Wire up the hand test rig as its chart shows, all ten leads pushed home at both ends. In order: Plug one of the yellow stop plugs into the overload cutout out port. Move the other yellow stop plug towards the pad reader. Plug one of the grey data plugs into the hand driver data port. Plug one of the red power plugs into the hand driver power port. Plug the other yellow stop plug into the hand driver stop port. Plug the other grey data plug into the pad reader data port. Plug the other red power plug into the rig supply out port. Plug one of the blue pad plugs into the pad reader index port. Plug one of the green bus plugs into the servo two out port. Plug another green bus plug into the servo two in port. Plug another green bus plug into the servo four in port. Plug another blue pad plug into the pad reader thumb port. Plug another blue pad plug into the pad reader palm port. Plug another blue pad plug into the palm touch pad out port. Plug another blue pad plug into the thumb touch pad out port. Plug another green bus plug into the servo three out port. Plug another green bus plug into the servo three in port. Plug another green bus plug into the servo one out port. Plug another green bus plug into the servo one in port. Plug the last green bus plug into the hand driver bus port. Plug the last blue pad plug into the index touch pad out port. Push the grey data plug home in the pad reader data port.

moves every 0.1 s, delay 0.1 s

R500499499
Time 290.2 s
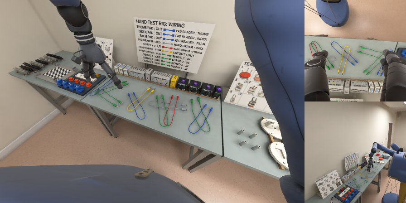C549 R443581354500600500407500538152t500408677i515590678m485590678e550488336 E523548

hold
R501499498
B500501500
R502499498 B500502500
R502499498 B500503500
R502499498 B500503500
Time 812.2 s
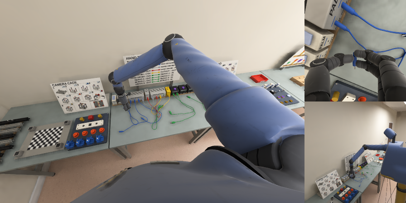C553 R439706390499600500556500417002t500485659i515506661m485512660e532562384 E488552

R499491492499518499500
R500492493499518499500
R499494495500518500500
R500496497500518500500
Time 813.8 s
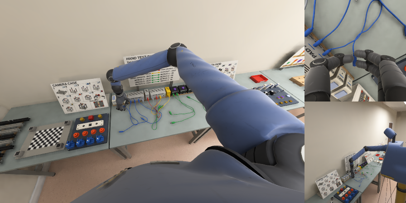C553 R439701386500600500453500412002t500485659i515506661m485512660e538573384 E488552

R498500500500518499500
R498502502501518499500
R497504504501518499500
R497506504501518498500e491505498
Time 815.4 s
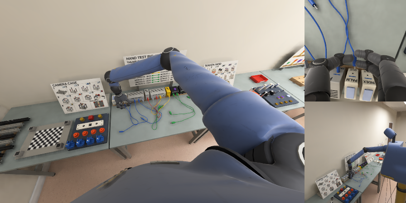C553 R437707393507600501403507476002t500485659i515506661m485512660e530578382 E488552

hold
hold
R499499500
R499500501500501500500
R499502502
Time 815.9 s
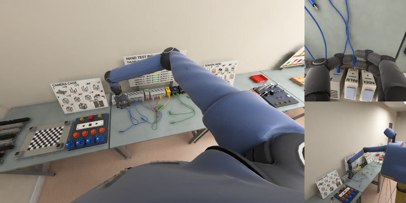C553 R437708393507600501403507476002t500485659i515506661m485512660e530578382 E488552

R499503504500501500500
R499504506501502500500
R499506506501503500500
R499506506501503500500
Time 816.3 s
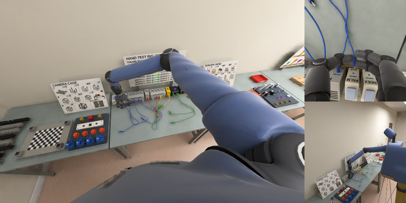C553 R437709395507600501403507478002t500485659i515506661m485512660e529579381 E488552

R499505507
R499503507501501500500
R498502505
R498501504
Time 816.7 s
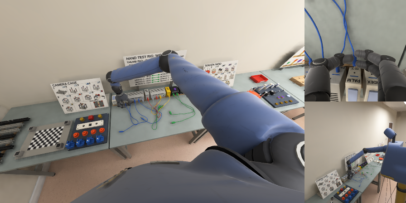C553 R437712399507600502402507481002t500485659i515506661m485512660e528581381 E488552

R499500502
R499499500
hold
hold
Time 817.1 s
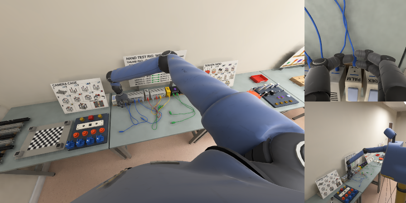C553 R436713400507600502402507481002t500485659i515506661m485512660e527582380 E488552

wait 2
R500499500
R500498501
R499498502
R499498502
hold
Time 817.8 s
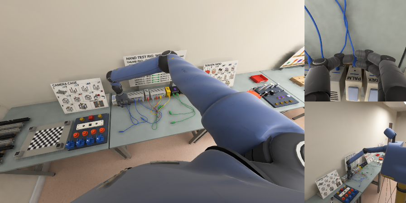C553 R436713401507600502402507482002t500485659i515506661m485512660e527581380 E488552

hold
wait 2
R499499500
R499499501
hold
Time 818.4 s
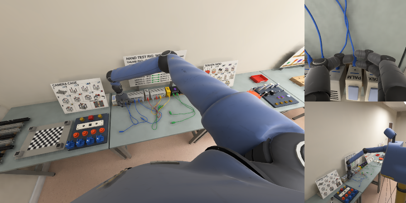C553 R436712402507600502402507482002t500485659i515506661m485512660e527581380 E488552

R499498500
R499498500
R499498500
R499499500
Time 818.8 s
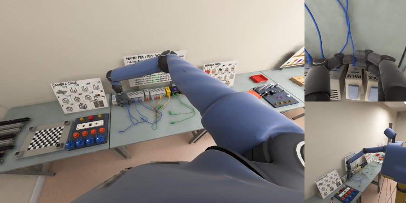C553 R436712402507600502402507481002t500485659i515506661m485512660e527581380 E488552

R499499501
R499498501
R499498502
R499498502
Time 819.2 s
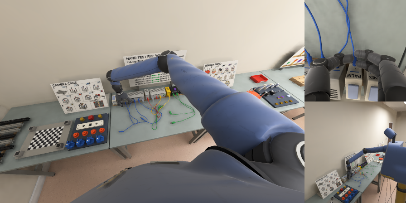C553 R436712403507600502402507481002t500485659i515506661m485512660e526581380 E488552

R499498502
R499498502
hold
R500498498
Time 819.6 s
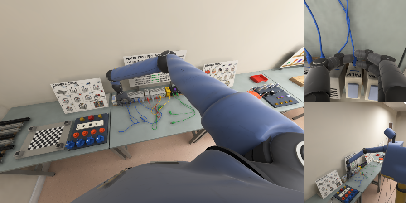C553 R436712404507600502402507481002t500485659i515506661m485512660e526581380 E488552

hold
hold
hold
hold
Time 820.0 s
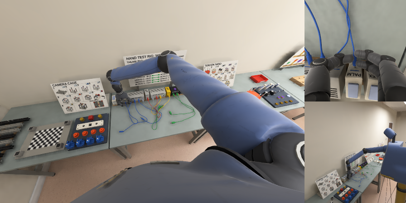C553 R436712404507600502402507481002t500485659i515506661m485512660e526581380 E488552

hold
Rt500510494i500491495m500493496
R500499499t500506497i500498497m500496498
Rt500501498i500505498m500500499
Rt500500499i500508499m500502500
Rt500499500i500507499
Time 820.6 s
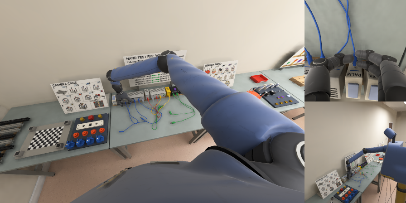C553 R436712404507600502402507481004t500485658i515509660m485513660e526581380 E488552

hold
Rt500497500i500504500m500503500
hold
R499498498
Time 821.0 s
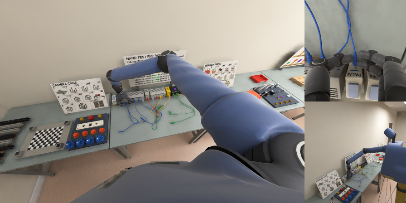C553 R436712404507600502402507481011t500483658i515516660m485516660e526581380 E488552

hold
R500499496
R501499493
R502499491499500500500m500499500
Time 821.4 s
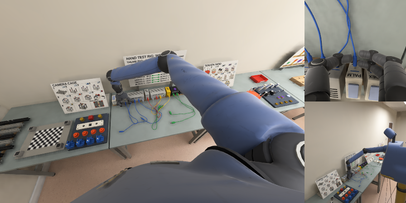C553 R436712403507600502402507482012t500482658i515517660m485517660e526581380 E488552

R502499490499498500500
R499498491
R495497494
R494496496
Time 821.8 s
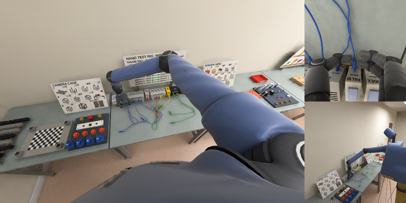C553 R436712399507600502402507480012t500482658i515517660m485516660e527582381 E488552

hold
hold
R499499499
hold
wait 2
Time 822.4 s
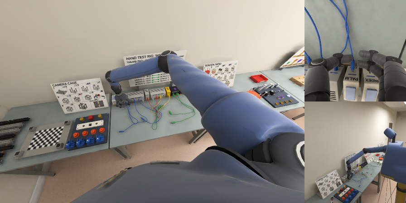C553 R435712399507600501402507480012t500482658i515517660m485516660e527582380 E488552

hold
R500499500
R500500501
R499499502
R498499502
R498499502
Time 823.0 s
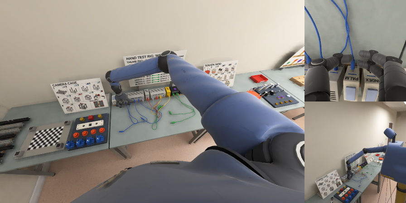C553 R435712400507600501402507480012t500482658i515517660m485516660e526582380 E488552

R499499501
R499499501
R499499502
R499499502
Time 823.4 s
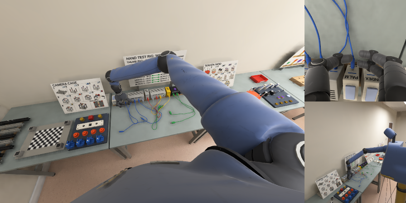C553 R435712401507600501402507480012t500482658i515517660m485516660e526582380 E488552

R499499502500499500500
R499499503
R499499504
R499499505
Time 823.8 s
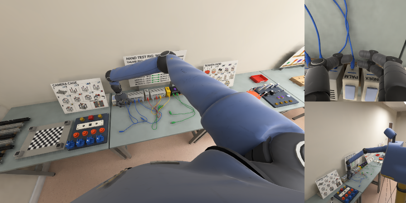C553 R435712401507600501402507479012t500482658i515517660m485516660e525582380 E488552

R499499506
R499499506t500501501
R499499507
R499499508
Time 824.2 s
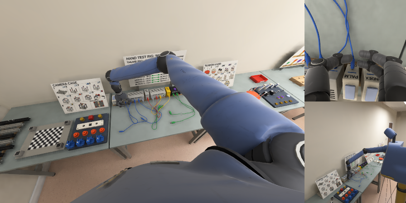C553 R435712402507600501402507479012t500482658i515517660m485516660e525582381 E488552

R500499499
Rt500501500
hold
hold
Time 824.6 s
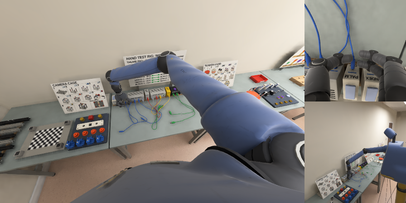C553 R435712402507600501402507479012t500482659i515517660m485516660e526582380 E488552

hold
Rt500500499
hold
hold
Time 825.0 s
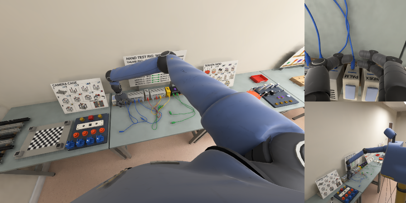C553 R435712401507600501402507479012t500482659i515517660m485516660e526582380 E488552

hold
Rt500499500
R499498500
hold
R499498502
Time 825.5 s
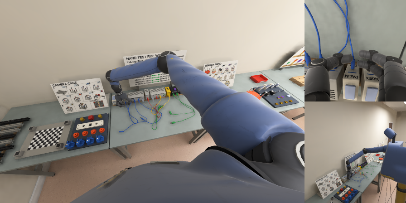C553 R435712401507600501402507479012t500482658i515517660m485516660e526582380 E488552

hold
R498498503t500501500
R498499504
R498499505
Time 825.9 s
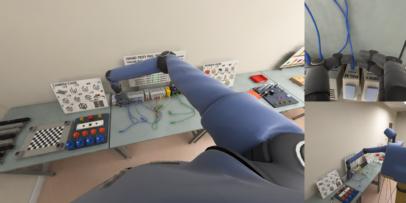C553 R435712402507600501402507479013t500481659i515517660m485516660e525582380 E488552

hold
R498498503t500502499
R498498503
R498498504
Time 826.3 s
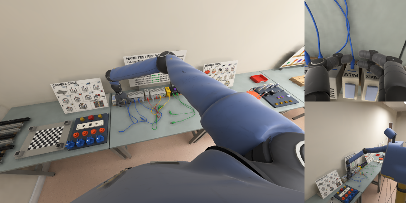C553 R434712403507600501402507479013t500481659i515517660m485516660e525582380 E488552

R498498505
R498498506
R498498507
hold
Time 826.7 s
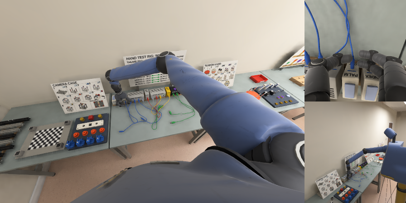C553 R434712403507600501402507479013t500481659i515517660m485516660e524582380 E488552

hold
Rt500503499
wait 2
R500498502
R501497497
R502496494
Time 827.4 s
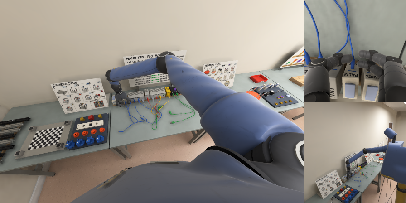C553 R434712403507600501402507480012t500482659i515517660m485516660e524582380 E488552

R502495492
R502491492t500500499
R501489492t500499500
R500492495t500498501
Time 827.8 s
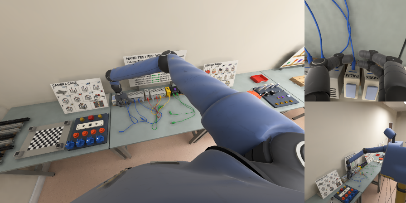C553 R435710400506600501402507479010t500484658i515517660m485516660e527581380 E488552

hold
hold
hold
hold
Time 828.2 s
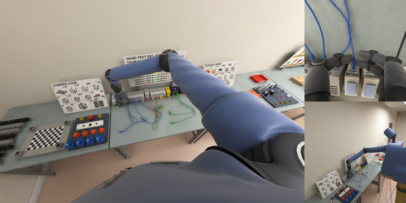C553 R436709400507600501402507479012t500482659i515517660m485516660e528580381 E488552

R500495496t500499500i500501500m500501500
R500490492t500497500i500503500m500503500e499494501
R501486487500498500500e498484503
R501486482500495500500e498478503
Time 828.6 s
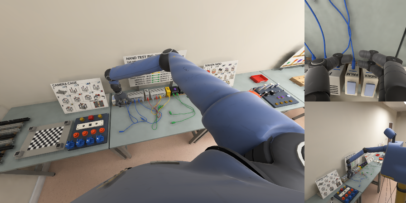C553 R436707398507600501402507479014t500481659i515518660m485517660e528579381 E488552

R501491478499490500500
R500497476499485500500
R501501476499483500500
R501500477499483500500e499495501
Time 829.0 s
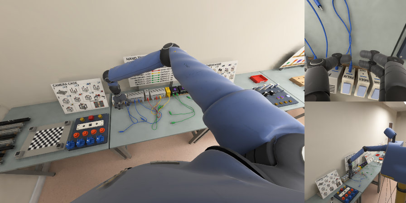C553 R436704389506600502407506465018t500479659i515520660m485519660e529573383 E488552

R501500477499482500500
R500500476499482501500
R500500476499483501500
R500500475499483500500
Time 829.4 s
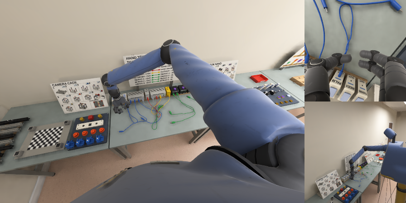C553 R437703379505600503420505441018t500479659i515520660m485519660e529569383 E488552

R500500475499483500500
R500500476499483500500e501503500
R501500477499483500500
R502500478499482500500
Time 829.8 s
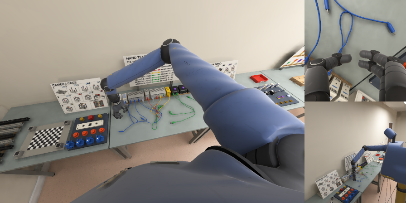C553 R437704369503600503438504422018t500479659i515520660m485519660e529568383 E488552

R501500478499482501500
R500500476499483501500
R500500476499483500500
R500500476499483500500
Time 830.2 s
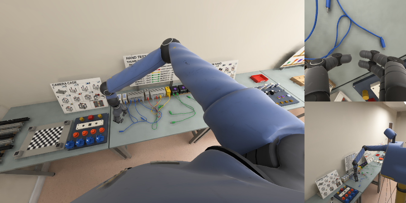C553 R438704358502600502464503407018t500479659i515520660m485519660e527567383 E488552

R500500476499483500500
R500500476499482500500
R500501476499482501500
R500503476499483501500e493498498
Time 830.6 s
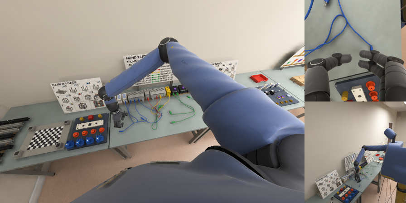C553 R438704350501600502488502401018t500479659i515520660m485519660e525566382 E488552

R500507476499483500500
R499511475500483500500
R500516479500487500500
R500516487500492500500
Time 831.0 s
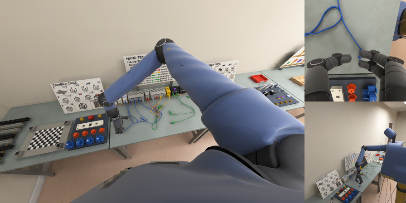C553 R438709339500600501514501401018t500479659i515520660m485519660e520567381 E488552

R500514493500496500500
R500511497
hold
hold
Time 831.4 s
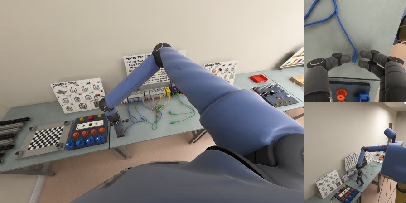C553 R439715336500600501522501402018t500479659i515520660m485519660e518572380 E488552

hold
R499500499
R500503499
R500505499499500500500
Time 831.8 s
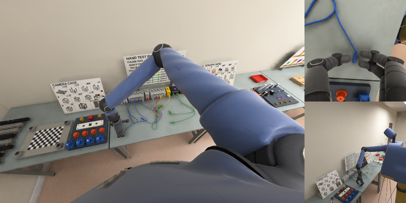C553 R439716336500600501522501402018t500479659i515520660m485519660e518572380 E488552

R500505500
R500504500
R499504499
R499505498
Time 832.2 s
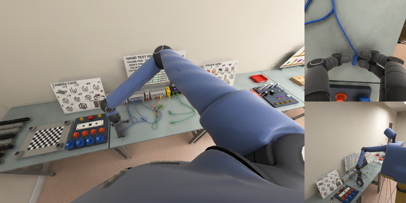C553 R439719336500600500522500402018t500479659i515520660m485519660e519575380 E488552

R500504498
R500503499
R500503499
R499503499
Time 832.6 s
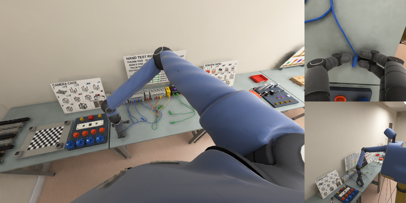C553 R439721336500600500522500402018t500479659i515520660m485519660e519576380 E488552

R499502499
R499501499
R499501499
R499502499m500501500
R499499499t500499500
hold
